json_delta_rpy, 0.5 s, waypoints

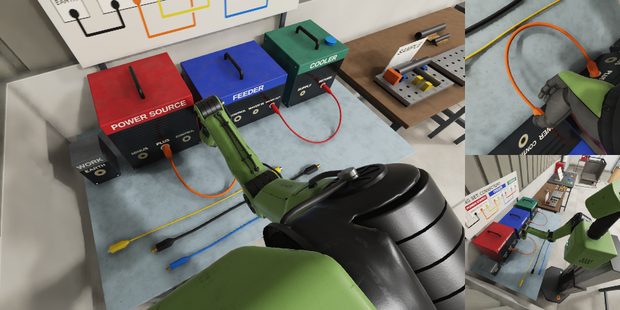R 559 -287 124, 29 -68 -67, 1 70 -71, 39, tips 15 20 124, 24 73 125, 7 73 125, -10 40 64. Base. Head -33 58. Camera 107 -38 800, 44 -29 -85, -55 -84 0

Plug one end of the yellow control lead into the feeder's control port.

{"arm": {"position": {"x": 0.2, "y": -1.8, "z": -0.4}, "rotation": {"roll": 0.0, "pitch": 0.2, "yaw": -0.1}, "thumb": {"thumb_x": 0.3, "thumb_y": -0.7, "thumb_z": 0.0}, "index": {"index_x": 0.0, "index_y": 0.7, "index_z": 0.0}, "middle": {"middle_x": 0.3, "middle_y": 0.0, "middle_z": -0.1}, "ring": {"ring_x": 0.0, "ring_y": 0.3, "ring_z": 1.3}}, "base": {"forward": -0.5, "left": 0.0, "turn_left": -0.1}}
